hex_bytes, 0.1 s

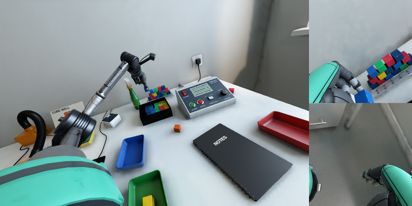R 240 602 -338, -24 94 -23, 67 33 66, 96, tips 15 -12 123, 21 106 124, 4 106 125, -13 107 122, -28 104 102. L -117 223 621, 4 100 9, 17 8 -98, 11, tips 15 -29 124, 15 -65 125, 7 -45 63, -10 -43 56, -22 -42 51. Base. Head 48 15. Camera 1119, -14 48 87, 96 27 0

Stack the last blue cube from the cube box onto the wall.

80080080080080080000080080080080080080080080080080080080080080080085B7717F580B7F67F9FFF800800800800800800800800800800800800800800800800800800800800
